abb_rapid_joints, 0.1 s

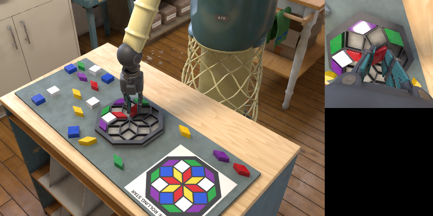R joints 138 -12 -9 113 33 -30 -46, 681 -220 63, 0 1 -100, -30 95 1, 26. Torso joints 655. Base. Camera 1649 229 987, -71 -25 -66, -32 95 -1
MoveAbsJ [137.9,-12.3,-9.3,113.0,32.8,-30.0,-45.7], vmax, fine, tool0;
g_MoveTo 26.4;
Set_torso [654.9];
Set_base [0.0,0.0,0.0];

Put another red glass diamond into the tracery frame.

MoveAbsJ [137.3,-12.1,-9.1,113.0,32.9,-29.3,-45.8], vmax, fine, tool0;
g_MoveTo 20.5;
Set_base [0.2,0.0,0.0];
